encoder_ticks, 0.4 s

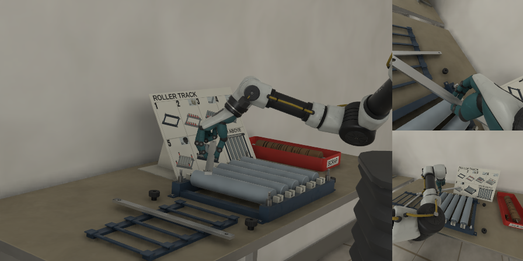R joints 15 47 93 48 -70 0, 500 -480 133, 0 1 -100, 100 4 0, 14, tips 14 32 124, 23 61 126, 6 61 125, -10 42 56, -22 42 51. Torso joints 428. Base. Camera 378 1199 532, 10 -98 -19, -99 -11 5
2219,2586,3109,2593,1250,2053,14,14,32,124,23,61,126,6,61,125,-10,42,56,-22,42,51,428,0,0,2048

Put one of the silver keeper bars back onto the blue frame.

2211,2621,3058,2545,1291,2166,0,19,66,108,20,42,118,5,47,117,-11,42,56,-21,41,51,428,0,0,2048
